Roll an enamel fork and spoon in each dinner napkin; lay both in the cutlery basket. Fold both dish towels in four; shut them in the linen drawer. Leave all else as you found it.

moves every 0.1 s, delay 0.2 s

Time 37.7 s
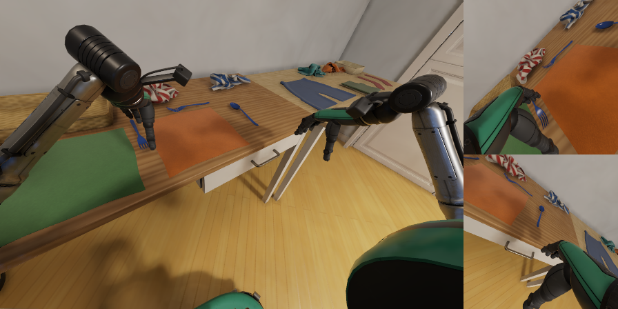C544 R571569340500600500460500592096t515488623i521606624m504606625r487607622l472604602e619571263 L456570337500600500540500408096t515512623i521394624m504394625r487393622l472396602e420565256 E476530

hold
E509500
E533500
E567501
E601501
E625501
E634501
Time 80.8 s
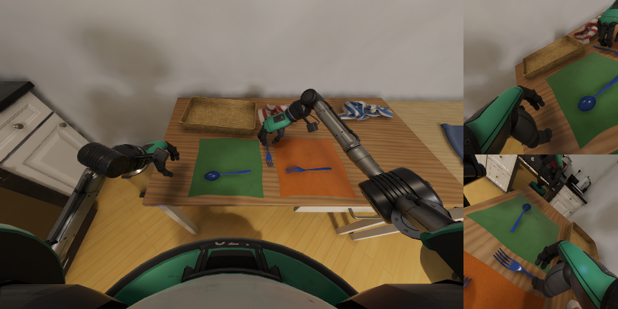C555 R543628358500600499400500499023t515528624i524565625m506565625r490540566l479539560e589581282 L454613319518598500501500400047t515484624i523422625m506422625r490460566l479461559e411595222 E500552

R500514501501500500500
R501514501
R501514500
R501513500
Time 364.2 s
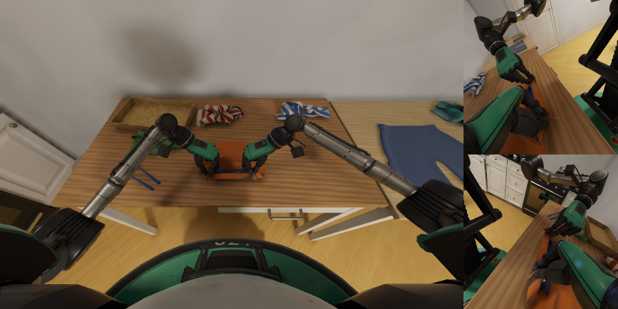C555 R522626321496596474400496500000t514542626i524550625m504551627r490543556l478542551e604578274 L483626320504596474400504498000t515466625i523452625m508452626r490457556l478458551e418594262 E500552

R500503513494500499500 L500503515495500500500
R500504513495500499500 L500504514495500500500
R500505513495500500500 L500505513495500500500
R500506512495500500500 L500506512495500501500
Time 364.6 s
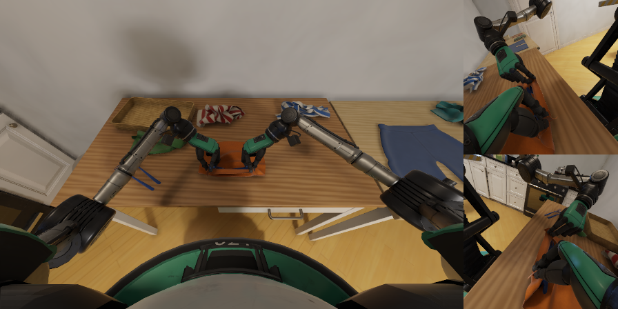C555 R522627326497594465400497500000t514542626i524549625m504551627r490543556l478542551e598578279 L483627326504594466400504498000t515466625i523452625m508452626r490457556l478458551e422592269 E500552

R499506512496500500500 L500506512496500501500
R500506511497500500500 L499506510497500500500
R500506509 L499506508
R500505508 L500505507499500500500
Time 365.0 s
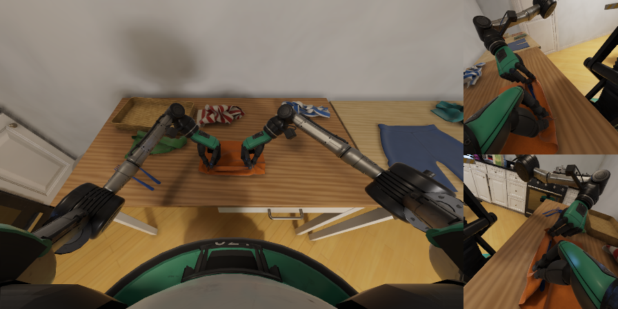C555 R521630331497591459400497500000t514542626i524549625m504551627r490543556l478542551e592578283 L483629331504591459400503498000t515466625i523452625m508452626r490457556l478458551e427590275 E500552

R500505507499500500500 L500505507
R500503505
hold
L500500500
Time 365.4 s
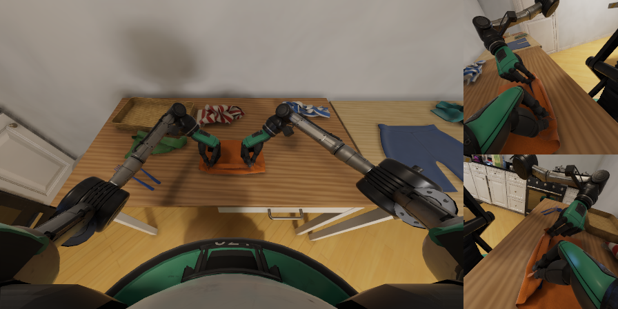C555 R522632334497590457400496500000t514542626i524549625m504551627r490543556l478542551e588578286 L483632334504591458400503497000t515466625i523452625m508452626r490457556l478458551e429588278 E500552

hold
hold
hold
R500501503496500500500 L500500503495500500500
R500502506491500500500 L500501506491500500500
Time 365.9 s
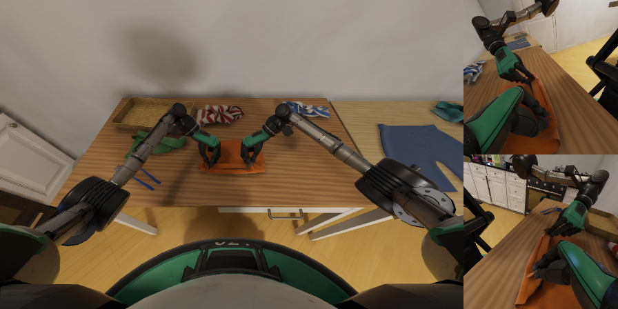C555 R522632334497590457400497500000t514542626i524549625m504551627r490543556l478542551e587578286 L483632334504591458400503497000t515466625i523452625m508452626r490457556l478458551e429588279 E500552

R500502508489500500500 L501502509489500500500
R501502508489500500500 L501503508489500500500
R501503508490500499500 L501503508490500500500
R500503507490499499500 L501503507490500500500
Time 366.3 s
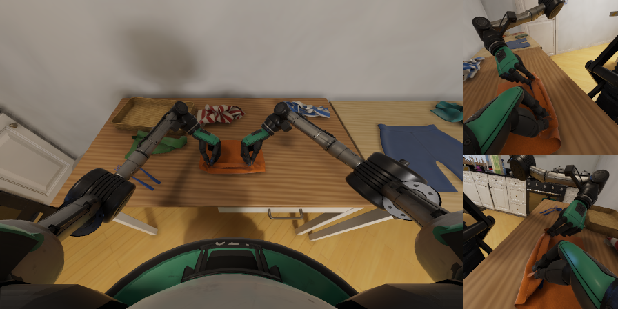C555 R522633336497586449400497501000t514542626i524549625m504551627r490543556l478542551e582577290 L483632335504586449400503497000t515466625i523452625m508452626r490457556l478458551e434585284 E500552

R499504507490499500500 L501503507491500500500
R499503506491500500500 L500502506492500501500
L499501504495500501500
hold
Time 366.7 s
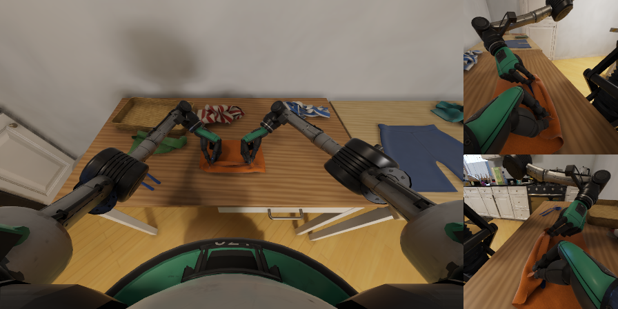C555 R522634339497577436400497501000t514542626i524549625m504552627r490543556l478542551e568573296 L484633338505577437400503497000t515466625i523453625m508452626r490457556l478458551e442577292 E500552

hold
hold
hold
hold
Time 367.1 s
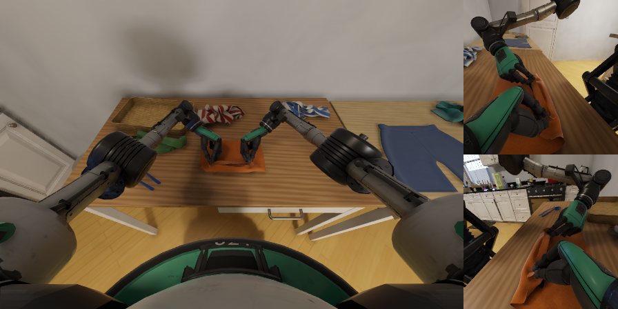C555 R522634339497574433400497501000t514542626i524549625m504552627r490543556l478542551e562570299 L483633339504574433400503497000t515466625i523453625m508452626r490457556l478458551e447571296 E500552

hold
R500499500499500500500
Rt503516494i498495498m502492495r500500501l500500501 Lt502483494i499503498m498504496r500500501l501501501
Rt502498499i501511502m502506498r500499504 Lt501498498i501490501m499491499r500501502l501502503
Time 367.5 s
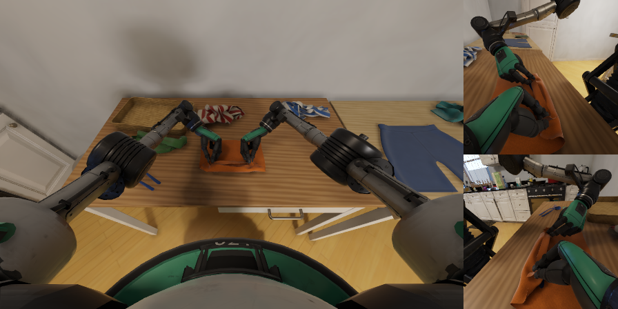C555 R522634339497574433400497501000t514542626i524549625m504552627r490543556l478542551e562570299 L483634339504574433400502497000t515466625i523453625m508452626r490457556l478458551e447571296 E500552

Rt501484499i501519501m502518500r500498508l501498505 Lt500511499i502479502m500481500r500503506l501503506
Rt501479499i500523500m501519499r500499505l501498507 Lt500515499i501477500m500481499r500502508l501502507
Rt500480499i499517498m501516499l501498506 Li500483499m499483500r500501506l500501505
Rt500490499i499509498m500507498r500500502l500499504 Li499492499m499491500r500500504
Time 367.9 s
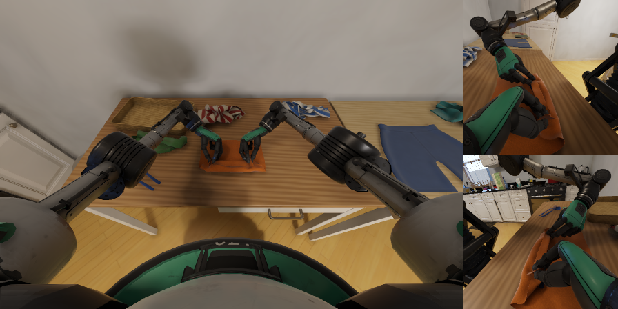C555 R522634339497574433400497501003t515539625i525557627m506558626r490541560l478541553e560569299 L483634339504574433400502497006t515465624i524445626m507443625r490459559l479460554e447571296 E500552

Ri499502499m500502499 Lt500502501m499496501l500500501
Rr500500502
Rr500500502 Lt500499500
Rt500501500
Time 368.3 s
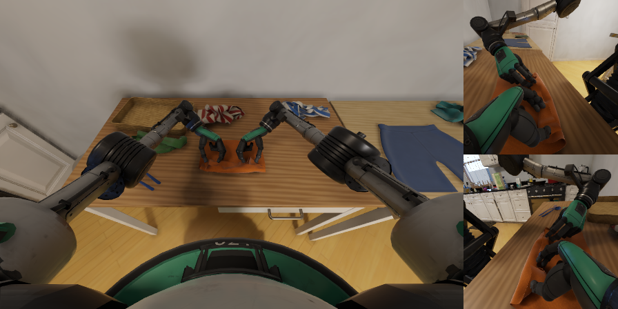C555 R522634339497574433400497501037t515521624i524573625m506573625r490541564l478539559e560569299 L483633339504574433400502496037t515480624i524428625m507427625r490460566l478461559e447571296 E500552

Rr500499501
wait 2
R500497502503500500500 L499497502502500500500
R501494503506500500500 L499495503505500500500
R502493503508500500500 L499493504507500500500e481512491
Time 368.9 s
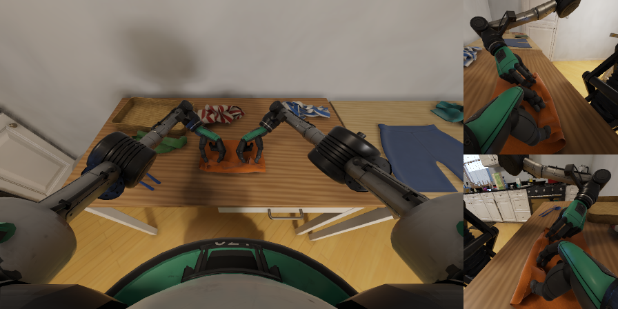C555 R522634339497574433400498501036t515521624i523573625m506573625r490540566l478539560e560569299 L483633339504575433400502497036t515479624i524428625m506427626r490460566l479461559e447571296 E500552

R501493503508500500500 L500493503508500500500e482509492
R501492504507500501500 L499493504507500500500e484506493
R501492505507500501500e517499497 L499492505508500499500e485505494
R501490508511500500500 L498490507511499500500e480506493
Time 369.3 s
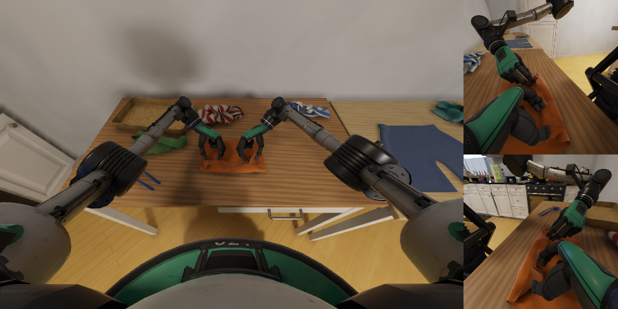C555 R522631341498581441400498501036t515521624i523573625m506573625r490540566l478539560e570572297 L483631341504581441400502497036t515479624i524427625m506427626r490460566l479461559e441576293 E500552

R503485512515500500500 L498486511515500500500e479503492
R504484512517500500500 L497484512516500500500
R504484512517500500500 L497484512517500499500
R503484513517500500500 L497485512517500499500
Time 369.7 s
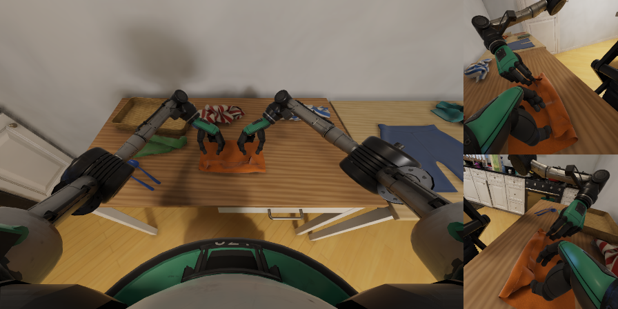C555 R523627346497590456400497500036t515521624i523573625m506573625r490540566l478539560e578571295 L482627345503590456400503498036t515479624i524427625m506427626r490460566l479461559e434577290 E500552

R503485512516500501500 L497487512516500500500
R502491508510500501500 L498492508510500500500
L499496503
hold
